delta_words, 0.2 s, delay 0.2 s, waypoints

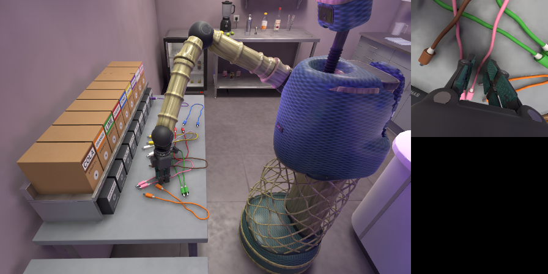R -192 766 688, -10 99 -6, 48 0 -88, 28. Base. Camera 1637, 0 61 79, 100 -1 0

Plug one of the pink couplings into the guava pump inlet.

R left 30 down 1 near 16 tipleft 1 B500500500
